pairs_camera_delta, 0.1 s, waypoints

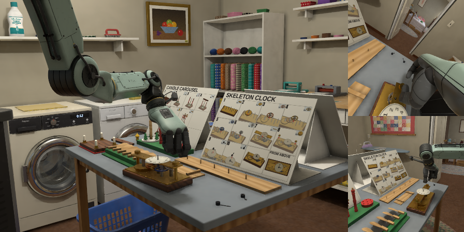R 8 129 1137, 7 98 20, 53 13 -84, 11, tips 21 35 129, 23 78 131, 8 53 84, -13 49 75. Base. Camera 415, -3 -99 -16

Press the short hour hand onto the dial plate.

position x=+86 y=+13 z=-55 rotation rx=+7.6 ry=-16.4 rz=-25.7 grip=-1 thumb thumb_x=+1 thumb_y=+0 thumb_z=+0 index index_x=+1 index_y=-1 index_z=+0 middle middle_x=+0 middle_y=+0 middle_z=+5 ring ring_x=+0 ring_y=-1 ring_z=+4 | base forward=+1 left=+0 turn_left=+0.1
